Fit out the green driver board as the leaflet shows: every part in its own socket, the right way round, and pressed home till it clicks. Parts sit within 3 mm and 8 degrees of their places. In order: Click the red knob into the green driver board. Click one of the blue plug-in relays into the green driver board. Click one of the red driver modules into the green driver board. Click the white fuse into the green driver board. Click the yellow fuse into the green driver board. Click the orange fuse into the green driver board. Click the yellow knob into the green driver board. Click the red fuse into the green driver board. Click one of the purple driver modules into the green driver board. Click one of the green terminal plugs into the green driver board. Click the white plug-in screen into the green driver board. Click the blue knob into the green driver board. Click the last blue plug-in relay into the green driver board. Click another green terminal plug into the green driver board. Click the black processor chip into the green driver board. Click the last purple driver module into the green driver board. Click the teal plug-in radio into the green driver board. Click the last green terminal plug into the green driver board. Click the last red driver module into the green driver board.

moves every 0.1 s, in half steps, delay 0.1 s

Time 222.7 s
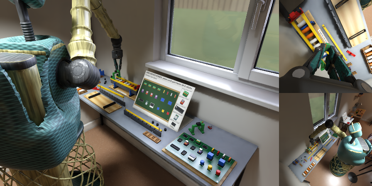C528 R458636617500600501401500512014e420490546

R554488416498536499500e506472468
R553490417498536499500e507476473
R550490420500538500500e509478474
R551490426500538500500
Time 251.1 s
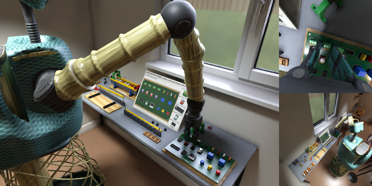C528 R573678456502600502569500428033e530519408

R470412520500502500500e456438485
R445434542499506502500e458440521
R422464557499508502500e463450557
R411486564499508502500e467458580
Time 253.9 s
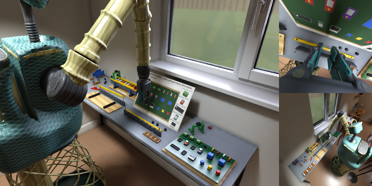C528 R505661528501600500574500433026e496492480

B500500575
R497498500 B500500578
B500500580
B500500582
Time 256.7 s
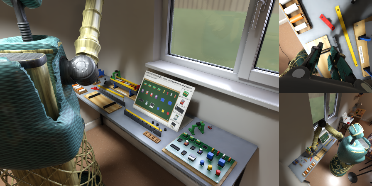C528 R405661618500600500600500507026e436497567

R522502602500510500500e538544533
R521502604502508501500e528546533
R520502606503508500500e521546532
R521502604501510498500e515550533
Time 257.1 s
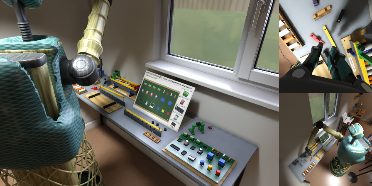C528 R410661641500600500600500501026e444508575

R521502604500510500500
R520508601502508501500
R519532590503506500500
R513556574503506500500
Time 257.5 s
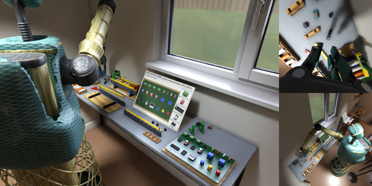C528 R415663663500600499600500494026e448520583

R506572546
R501572518
R500556503
R498534499
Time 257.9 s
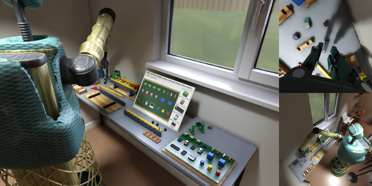C528 R416678672500600499600500492026e445535591

R497514498
hold
hold
hold
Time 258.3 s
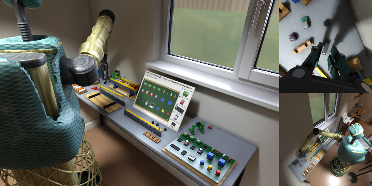C528 R416681672500600500600500492026e444538592

R500516500500502500500e504514505
R500530500e503524510
R501534498
R500528500
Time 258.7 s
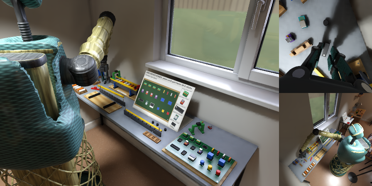C528 R416685672500600500600500491026e445540593

R498518499
R500510500
hold
R500500500
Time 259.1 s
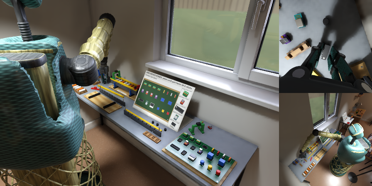C528 R416689672500600500600500491026e444543594

R498498499500500500474
hold
hold
hold
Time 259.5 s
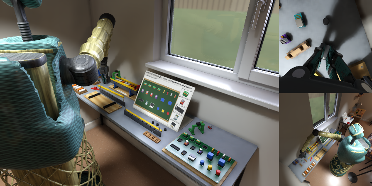C528 R416689672500600500600500491014e444543594

hold
hold
R500476500
R500446500
R500414500
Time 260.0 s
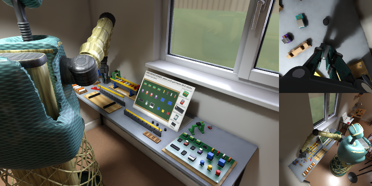C528 R416685672500600500600500491014e444542594

R500400493
R506396478e522422459
R513402458498502499500e530418452
R522424432497504500500e530418448
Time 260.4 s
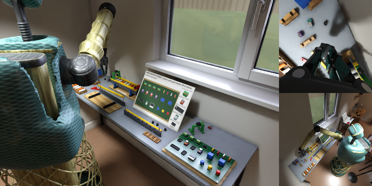C528 R417664668500600501600500491014e447527587

R529446412497506500500e528420444
R532460402498508499500e525424442
R534464399498514499500e519426440
R534466396497520500500
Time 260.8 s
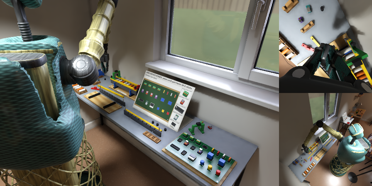C528 R423652650500600501599500485014e453509574

R535466397497526500500
R533468400498532499500
R529468405498536499500
R529470412497538500500
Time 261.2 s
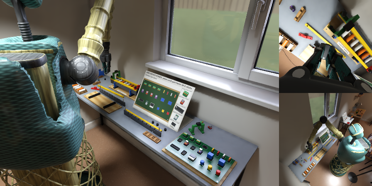C528 R431645628500600501594501465014e454493560

R526474420497540500500e497454446
R525478429498540499500
R521480434498538499500
R518480441498534499500
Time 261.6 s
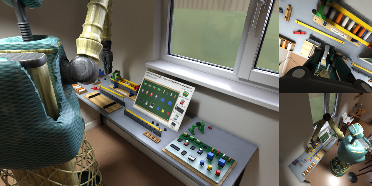C528 R437640611500600501579501439014e452482548

R514482451498530499500
R509488467499520502500
R505494479499512502500
R504498491
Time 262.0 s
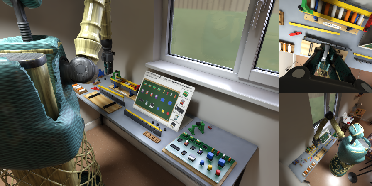C528 R439636602499600501567501425014e450476540

R501500498498502499500
hold
hold
hold
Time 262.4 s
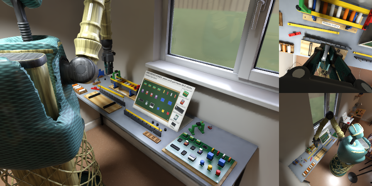C528 R440636601500600500565500424014e449476539

hold
R501498498 B500500499
B500500492
B500500483
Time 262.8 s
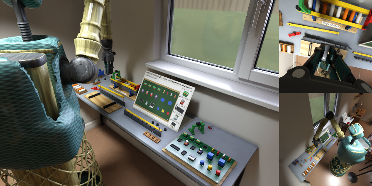C528 R440636601500600500565500424014e449476539

B500500474
R501500498 B500500465
R501500498 B500500456
B500500448
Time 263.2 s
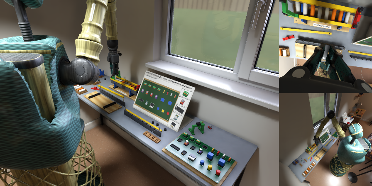C528 R454636594500600500558500418014e456476533

B500500442
R501500498 B500500436
B500500431
B500500426
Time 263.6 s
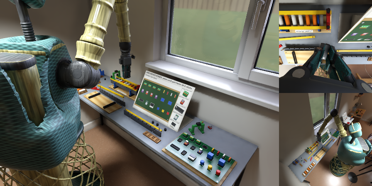C528 R479636577500600500542500409014e469476518

B500500422
B500500420
B500500420
R498498499 B500500419
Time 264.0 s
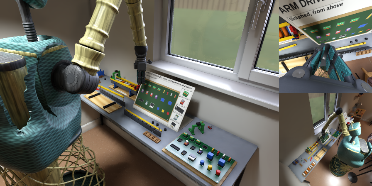C528 R506636549499600500519500402014e482476494

B500500420
B500500422
B500500425
B500500430
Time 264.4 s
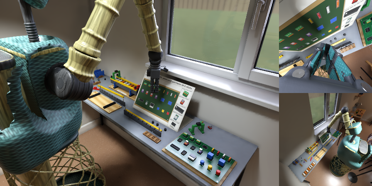C528 R526636515499600500495500400014e490476467

R499500502 B500500434
B500500439
B500500446
B500500454
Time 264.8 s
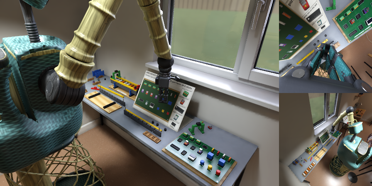C528 R535636485500600500476500403014e491476444

B500500461
R499500504 B500500470
B500500480
B500500489
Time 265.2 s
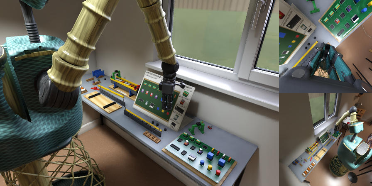C528 R538636468500600501466500406014e489476430

R498498503
hold
hold
R500500500
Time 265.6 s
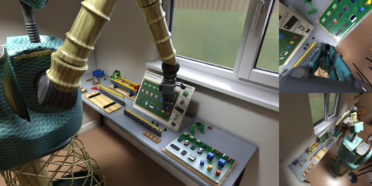C528 R538636466500600500465500406014e488476428

hold
hold
hold
R505512486500508500500
R513528472500516500500
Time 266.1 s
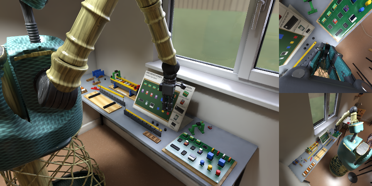C528 R538636466500600500465500406014e488476428

R521546458500524500500
R524558446500530500500
R526562440500534500500
R528562441500534497500
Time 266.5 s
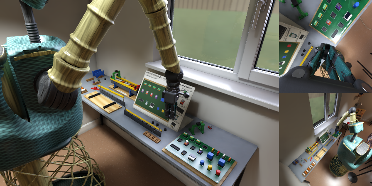C528 R542646457499600501449500414014e496481429

R524568446500530497500
R520574455498526499500
R514574471498518499500
R506572485
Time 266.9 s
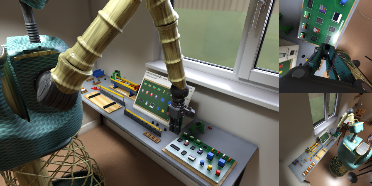C528 R547661446500600501431500428014e508491430

R501560496500502497500
R500546500501502498500
R499532502
R500522500500500500500
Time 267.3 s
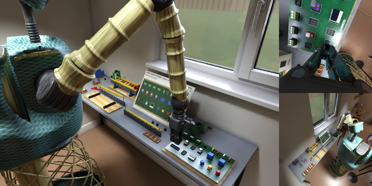C528 R549674444500600500428500431014e517501433

R500512500
R499506502
hold
hold
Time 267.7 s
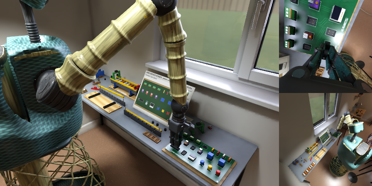C528 R549678444500600500428500431014e519504434

R498512499
R497524500
R500520500
R503510500
